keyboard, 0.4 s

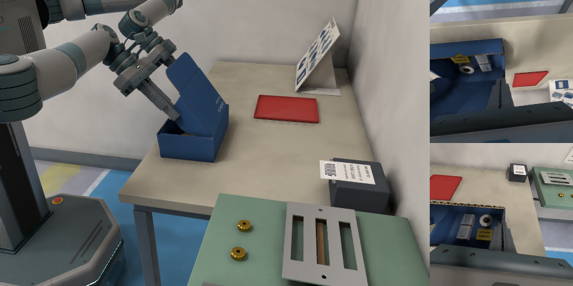R -111 398 853, 69 71 -16, -26 4 -96, 2. L -69 396 1056, 69 71 -13, 15 4 99, 2. Base. Camera 1313, 0 50 87, 100 1 0

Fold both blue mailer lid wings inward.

R> a8 f18 w2 k2 l9 L> a8 f19 w2 k2 l9
